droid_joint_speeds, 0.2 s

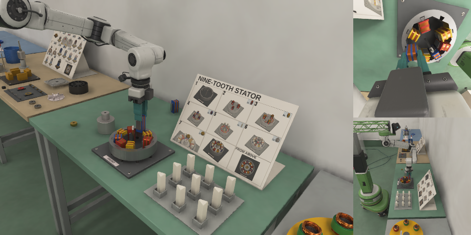R joints -13 75 101 107 -72 -85 -22, 625 -276 135, 0 0 -100, -96 -29 0, 28. Torso joints 566. Base. Camera -21 -958 616, 70 55 -46, 64 -77 5

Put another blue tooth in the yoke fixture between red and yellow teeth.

[0.00, -0.04, 0.04, -0.04, 0.05, 0.03, 0.02, 1.00, 0.000, 0.000, 0.000, 0.00]
